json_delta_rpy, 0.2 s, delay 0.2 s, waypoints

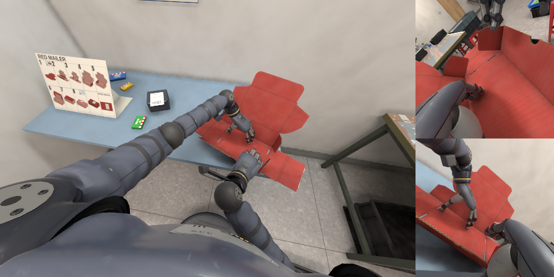R 383 -63 890, 38 -15 -91, 85 -33 41, 95, tips 15 -8 124, 21 102 125, 4 102 125, -13 104 121, -27 100 105. L 573 -39 815, 0 -3 -100, 34 94 -3, 96, tips 16 11 122, 21 -106 124, 4 -107 125, -12 -107 121, -28 -105 102. Base. Camera 118 18 1406, 56 14 -82, 24 -97 0

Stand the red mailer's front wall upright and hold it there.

{"right": {"position": {"x": 1.4, "y": 0.0, "z": -0.8}, "rotation": {"roll": 0.0, "pitch": 0.1, "yaw": 0.0}, "grip": 0.56, "thumb": {"thumb_x": -0.9, "thumb_y": 25.6, "thumb_z": 0.3}, "index": {"index_x": 0.0, "index_y": -18.0, "index_z": -0.4}, "middle": {"middle_x": 0.0, "middle_y": -20.7, "middle_z": -0.1}, "ring": {"ring_x": 0.0, "ring_y": -21.5, "ring_z": 0.1}, "little": {"little_x": -0.1, "little_y": -18.4, "little_z": 4.4}}, "left": {"position": {"x": -1.6, "y": 2.0, "z": -10.8}, "rotation": {"roll": 0.1, "pitch": 0.7, "yaw": 0.3}, "thumb": {"thumb_x": 2.7, "thumb_y": -2.0, "thumb_z": 0.6}, "index": {"index_x": 0.0, "index_y": 0.2, "index_z": 0.1}, "middle": {"middle_x": 0.0, "middle_y": 3.0, "middle_z": 2.0}, "ring": {"ring_x": 0.0, "ring_y": 0.2, "ring_z": 0.1}, "little": {"little_x": -0.1, "little_y": 0.0, "little_z": -0.1}}, "base": {"forward": 0.0, "left": -0.1, "turn_left": 0.0}}
